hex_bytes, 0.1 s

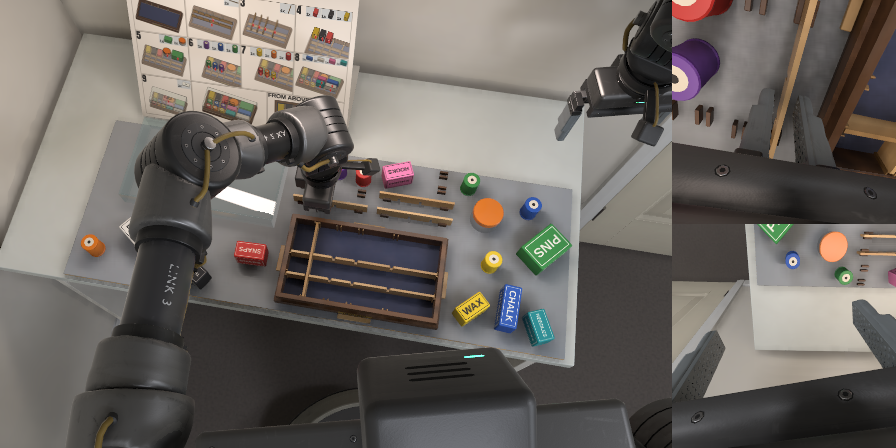R 371 781 441, 0 100 0, -100 0 -8, 110. L -36 1080 458, 0 100 0, -17 0 -98, 18. Base. Camera 1113, -1 93 36, 100 1 0

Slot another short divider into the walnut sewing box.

800800800800800800000800800800800800800FFF800800800
